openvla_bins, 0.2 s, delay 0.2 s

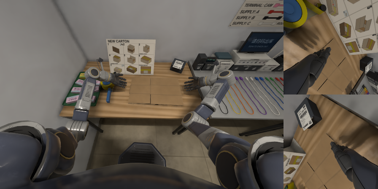R 301 -99 687, -93 -7 36, 34 15 93, 28, tips 56 104 74, 26 141 100, 5 153 102, -18 145 98, -40 123 85. L -96 -125 683, 98 -6 17, 16 -16 -97, 30, tips 55 -104 74, 27 -144 97, 4 -154 102, -17 -145 98, -40 -123 85. Base. Head 3 56. Camera 1436, 0 -56 -83

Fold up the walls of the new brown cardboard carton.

128 128 127 128 128 128 74 128 128 128 128 128 128 128 128 128 128 128 128 128 128 128 128 128 127 128 128 128 80 128 128 128 128 128 128 128 128 128 128 128 128 128 128 128 128 128 128 128 128
